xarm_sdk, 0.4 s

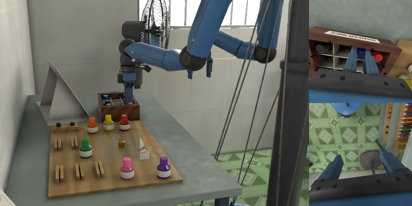R 390 -216 120, 0 0 -100, 54 84 0, 94. L 521 180 65, 0 0 -100, -73 68 0, 20. Base. Camera -396 1317 496, 54 -79 -29, -82 -57 1
right.set_servo_cartesian([390.4, -216.2, 119.9, 179.9, 0.1, 147.3])
right.set_gripper_position(850)
left.set_servo_cartesian([520.7, 179.6, 64.9, 180.0, 0.0, -133.0])
left.set_gripper_position(184)
base.move(0.0, 0.0, 0.0)

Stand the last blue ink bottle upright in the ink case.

right.set_servo_cartesian([390.4, -216.0, 120.1, 179.9, 0.1, 147.3])
left.set_servo_cartesian([520.8, 179.6, 64.6, 180.0, 0.1, -133.0])
left.set_gripper_position(320)
base.move(0.0, 0.1, 0.0)
